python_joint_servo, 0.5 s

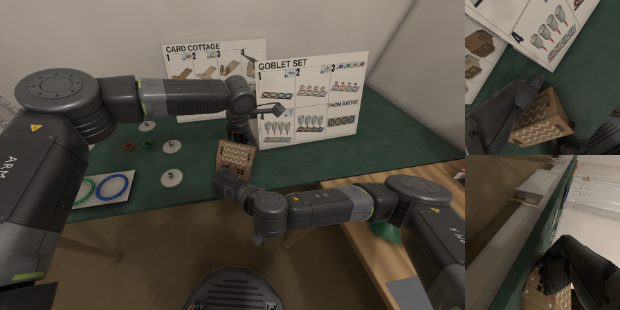R joints 75 29 -95 129 1 -64 3, 451 34 17, 86 -3 -51, 1 100 -5, 0, tips 21 44 80, 17 47 124, 6 43 74, -10 40 66, -22 39 59. L joints 110 13 -104 82 93 -75 63, 518 -3 47, -46 5 -89, -88 9 46, 0, tips 53 -100 82, 21 -106 124, 5 -104 125, -12 -104 121, -40 -122 86. Torso joints 176. Base. Head 3 40. Camera 164 4 472, 64 4 -77, 5 -100 -1
right.servo_j([1.303, 0.506, -1.650, 2.252, 0.025, -1.124, 0.044])
right.gripper.move(0.000)
right.move_thumb(0.021, 0.044, 0.080)
right.move_index(0.017, 0.047, 0.124)
right.move_middle(0.006, 0.043, 0.074)
right.move_ring(-0.010, 0.040, 0.066)
right.move_little(-0.022, 0.039, 0.059)
left.servo_j([1.923, 0.229, -1.816, 1.436, 1.617, -1.316, 1.097])
left.gripper.move(0.000)
left.move_thumb(0.053, -0.100, 0.082)
left.move_index(0.021, -0.106, 0.124)
left.move_middle(0.005, -0.104, 0.125)
left.move_ring(-0.012, -0.104, 0.121)
left.move_little(-0.040, -0.122, 0.086)
torso.move(0.176)
base.move(0.000, 0.000, 0.000)
head.move(0.053, 0.699)

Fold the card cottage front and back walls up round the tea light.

right.servo_j([1.308, 0.509, -1.646, 2.239, 0.025, -1.118, 0.042])
right.move_index(0.016, 0.049, 0.125)
right.move_middle(0.006, 0.044, 0.074)
right.move_little(-0.022, 0.039, 0.060)
left.servo_j([1.921, 0.229, -1.817, 1.441, 1.627, -1.325, 1.106])
left.move_middle(0.005, -0.097, 0.126)
left.move_ring(-0.013, -0.097, 0.123)
left.move_little(-0.039, -0.123, 0.085)
